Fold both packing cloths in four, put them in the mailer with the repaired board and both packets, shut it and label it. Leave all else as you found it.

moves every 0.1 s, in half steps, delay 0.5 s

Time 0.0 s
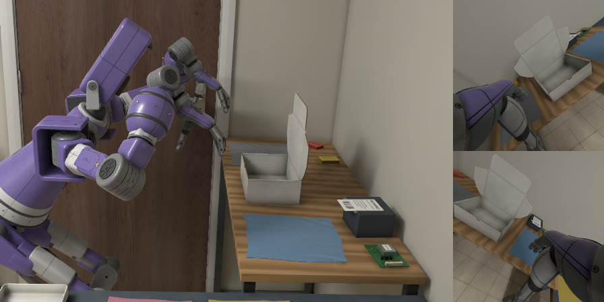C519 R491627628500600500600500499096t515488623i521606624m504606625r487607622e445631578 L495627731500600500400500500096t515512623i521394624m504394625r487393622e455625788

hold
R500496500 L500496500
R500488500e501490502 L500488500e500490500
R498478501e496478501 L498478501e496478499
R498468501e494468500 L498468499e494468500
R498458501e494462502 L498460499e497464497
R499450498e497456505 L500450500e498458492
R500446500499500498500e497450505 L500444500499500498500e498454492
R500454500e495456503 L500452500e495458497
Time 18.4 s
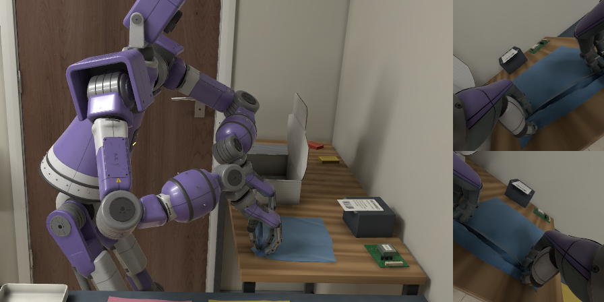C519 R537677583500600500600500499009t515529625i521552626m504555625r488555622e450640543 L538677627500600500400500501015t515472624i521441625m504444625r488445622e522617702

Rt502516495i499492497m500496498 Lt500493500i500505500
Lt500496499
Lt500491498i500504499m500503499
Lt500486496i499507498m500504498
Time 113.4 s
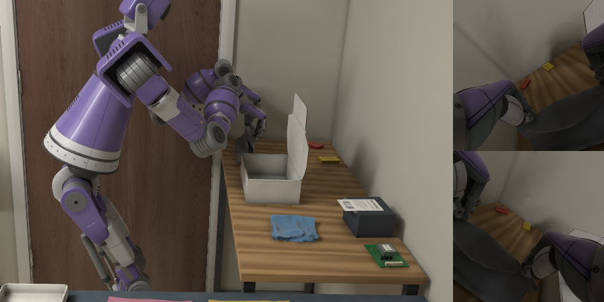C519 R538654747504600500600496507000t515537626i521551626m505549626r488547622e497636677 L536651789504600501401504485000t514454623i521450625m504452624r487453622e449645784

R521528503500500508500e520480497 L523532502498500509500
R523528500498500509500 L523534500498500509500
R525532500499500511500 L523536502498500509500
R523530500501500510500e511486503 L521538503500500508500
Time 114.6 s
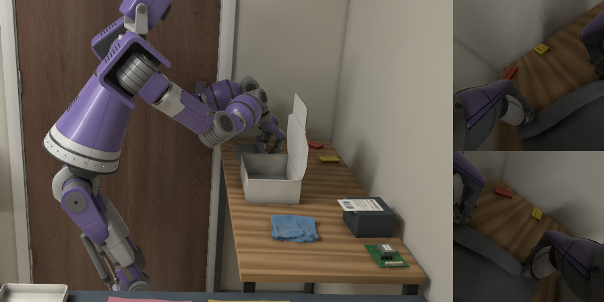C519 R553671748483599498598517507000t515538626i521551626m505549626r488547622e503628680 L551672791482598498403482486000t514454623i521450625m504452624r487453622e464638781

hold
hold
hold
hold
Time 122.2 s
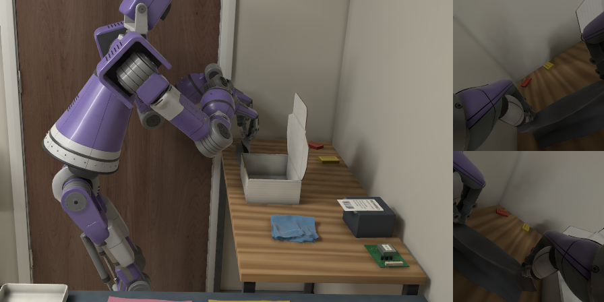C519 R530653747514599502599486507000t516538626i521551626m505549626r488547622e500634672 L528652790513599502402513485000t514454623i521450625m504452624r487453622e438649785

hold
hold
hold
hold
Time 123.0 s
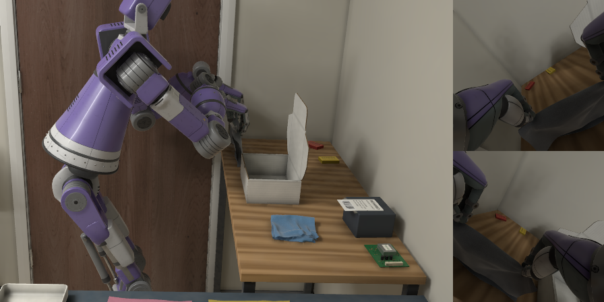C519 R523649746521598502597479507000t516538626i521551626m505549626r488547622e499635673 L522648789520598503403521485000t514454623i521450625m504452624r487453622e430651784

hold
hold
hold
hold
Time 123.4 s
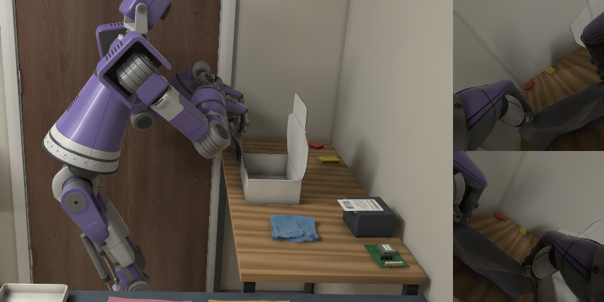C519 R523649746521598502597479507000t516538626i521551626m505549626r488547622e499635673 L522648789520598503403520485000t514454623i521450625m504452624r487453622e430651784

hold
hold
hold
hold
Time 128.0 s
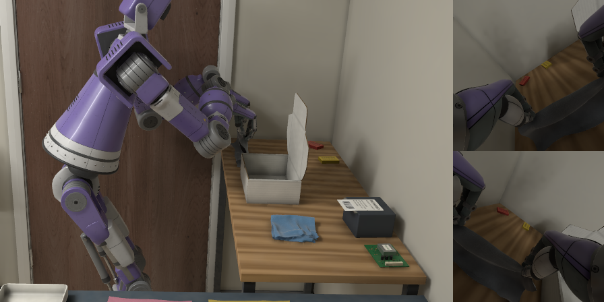C519 R530655747511599500599489507000t516538626i521551626m505549626r488547622e499635673 L528656789510600501401510486000t514454623i521450625m504452624r487453622e437650784

R534526503499500511500 L533528502497500511500
R532526504499500511500 L533526502499500511500
R532528504501500510500 L534526503499500511500
R532528502501500510500 L532526504498500509500
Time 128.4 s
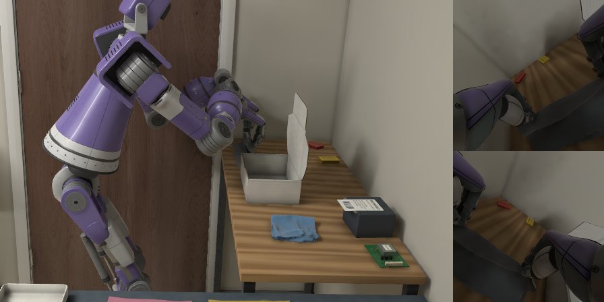C519 R537660747501600499600499507000t516538626i521551626m505549626r488547622e501633673 L535661789501600500401501486000t514454623i521450625m504452624r487453622e445647783

R527526501500500508500 L527526501500500506500
R523522500500500506500 L523522500500500506500
R516518500 L517518502
R513512501501500502500 L513514503501500502500
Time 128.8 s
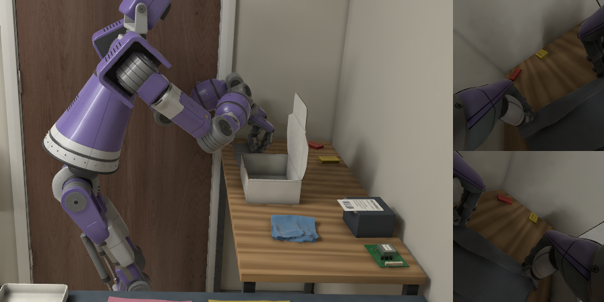C519 R544666748493600499599508507000t516538626i521551626m505549626r488547622e502631675 L542667790491600499401491486000t514454623i521450625m504452624r487453622e453644782

R506506500501500502500
L502502499500500500500
R500500500
L500500500
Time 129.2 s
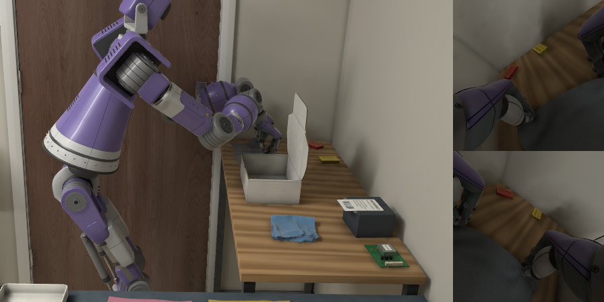C519 R550671748486599498599514507000t516538626i521551626m505549626r488547622e502629677 L547672790485599498402485486000t514454623i521450625m504452624r487453622e460641781

hold
hold
hold
hold
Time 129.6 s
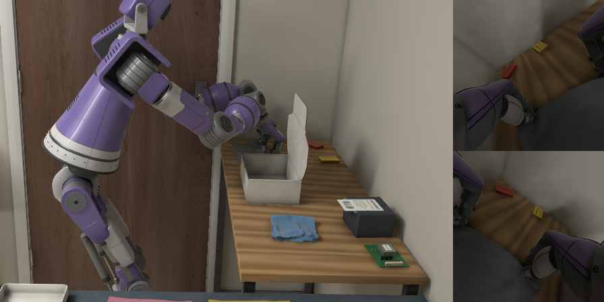C519 R551673748484599499598516507000t516538626i521551626m505549626r488547622e502629678 L549674791484599498402484486000t514454623i521450625m504452624r487453622e462640781

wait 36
R502500499501500496500t501520493i499489496m500496497r500502500 L500500500501500496500t503488495i499508497m500501499r500499500
R506498500499500490500t500506497i500505501m499507499r499511501 L500500500502498491500t502502499i500496500m499491501r499489501
R507500502500500484500t500488499i500518501m499519500r499521501 L502498501502498485500t502520502i500483501m499482503r499480501
R507500504503500479500t500481499i500523500m500523501r500525501 L504496501503500479500t502523502i500479501m500479502r500479500
R509500504502500477500t500480500i500520498m500515499r501515499 L506494500502500477500t500522501i500484500m500487500r501488499
R509496504502500477500i500510498m500510499r501508499 L508494500503500479500i500489499m500489499r501490499
R511496501503500479500r500503499 L509494502504500482500
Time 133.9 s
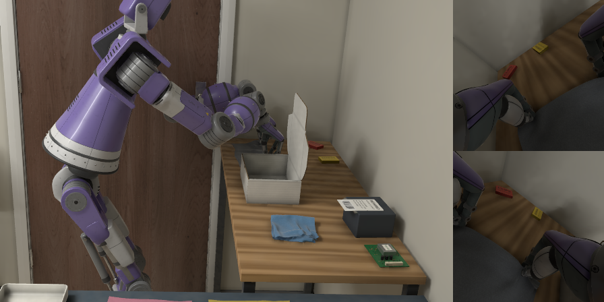C519 R552673748487599499599513507000t515538626i521551626m504549626r488548622e502629678 L549674791486599498402486486000t514454623i521449626m504452624r487452622e461640781

R511498501502500483500t500499500m500503500 L508494500502500485500
R509500502503500487500 L506494500501500489500t500501500
R504500501501498489500 L506496500500500492500
R502498499e505498495 L502498501501500496500
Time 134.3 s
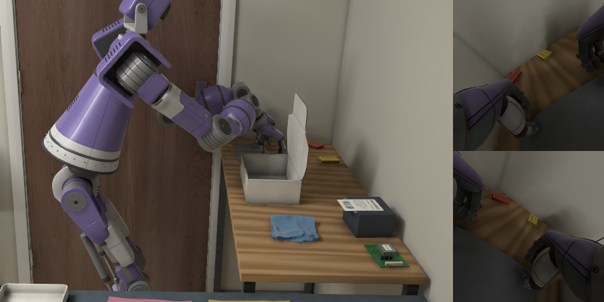C519 R554672749502600499600498507037t515520624i521574626m504571625r488573622e501631676 L551673791501600500401501485033t515478625i521429626m504431626r487430622e456644780

hold
L500500500
hold
L498498499
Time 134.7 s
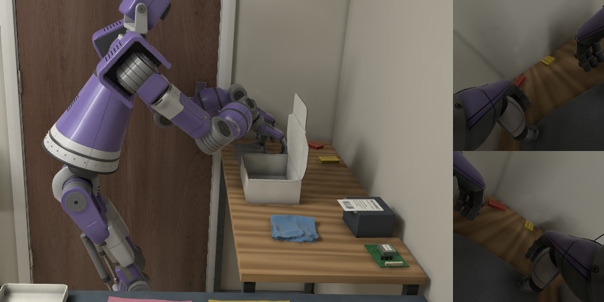C519 R557672749514599501599486507042t515518624i521575625m504575625r487575622e501632675 L553672791511599501402511485041t515481625i521425626m504425625r487424621e453646780

R496494501500496500500 L489490497500498500500
R492486502501492502500 L476480496
R487476505499486502500 L457464493501498498500
R484470508499480504500 L441454489501496496500
R478474512499474504500 L434456486501496496500
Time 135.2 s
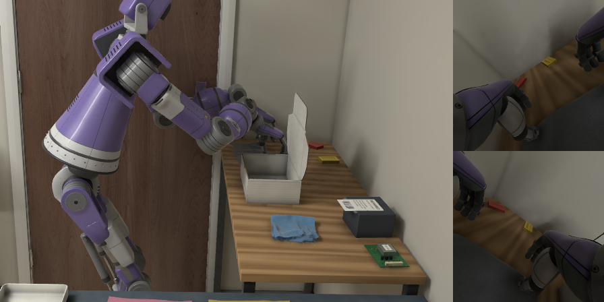C519 R557672749516599501598484508042t515518624i521575625m504575625r487575622e501632674 L553671791512599502402512485042t515481625i521425626m504425625r487424621e452646779

R478480512499470504500 L438464485499496498500
R480488511499468504500 L447472487499496498500
R483494513499466504500 L454478489
R483498513499464502500 L459482492500498500500
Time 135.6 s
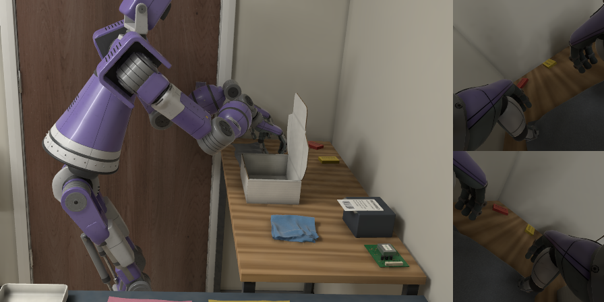C519 R555668750514599502598486516042t515518624i521575625m504575625r487575622e502632673 L547666790513599503402514484042t515481625i521425626m504425625r487424621e449648780

R485498514499464502500e514488484 L461484492500498500500
R485498514499466502500 L461488494500496500500
R485498514497466505500 L462488496501496498500
R485496514499466504500 L464490495
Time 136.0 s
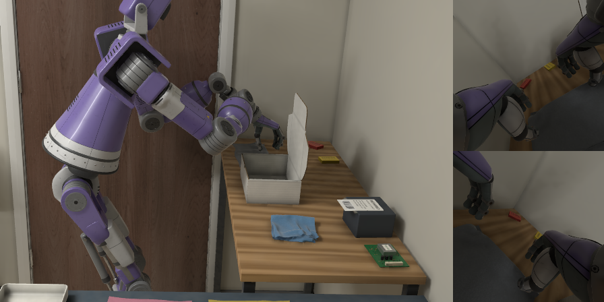C519 R550665752511599504592489537042t515518624i521575625m504575625r487575622e504631669 L534658787516599503403517481042t515481625i521425626m504425625r487424621e439651781

R487498514499466502500 L465492495500498500500
R489498513499466502500 L470492497500498500500
R490500515499464502500 L472492497499498498500
R490502515497464503500 L472496495
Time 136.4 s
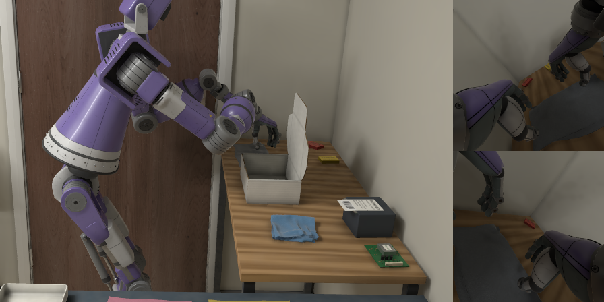C519 R547664755508600505580491560042t515518624i521575625m504575625r487575622e506629666 L526655786517598504404517479042t515481625i521425626m504425625r487424621e433653781

R490504517497466503500 L474498494500498500500
R488504518499466502500 L476498494
R488506516498466501500 L478498493
R488506516498466501500 L478498495
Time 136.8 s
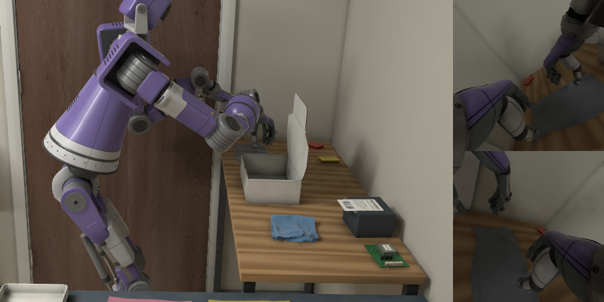C519 R544664758505600505562494578042t515518624i521575625m504575625r487575622e508626665 L519653785518598505404519477042t515481625i521425626m504425625r487424621e427654780

R488508518498466501500 L479498497500498500500
R488510518498464501500 L481500497
R490508517498466501500 L483500498499500498500
R491510515496470501500 L485500498
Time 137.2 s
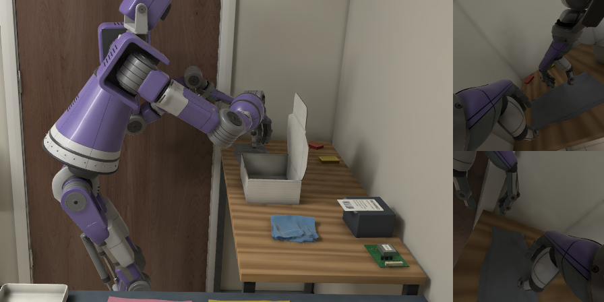C519 R542665762502600503540496592042t515518624i521575625m504575625r487575622e510623667 L513653784519598505405519476042t515481625i521425626m504425625r487424621e422654780

R493512512498474501500 L487500497
R496510509498480501500 L491500498502498499500
R499508504498486501500 L496498499
R499504502500492500500 L498500499500500500500
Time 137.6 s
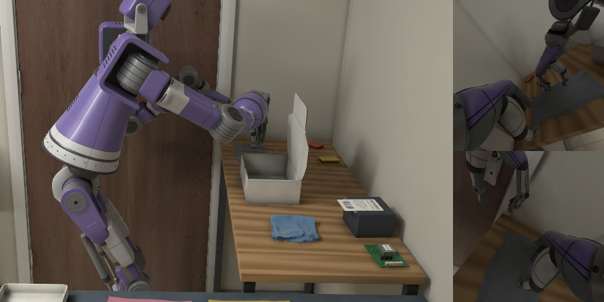C519 R539666765501600502515498599042t515518624i521575625m504575625r487575622e510621672 L509652783519598505405520476042t515481625i521425626m504425625r487424621e418655779

hold
R500500500500500500500
hold
hold
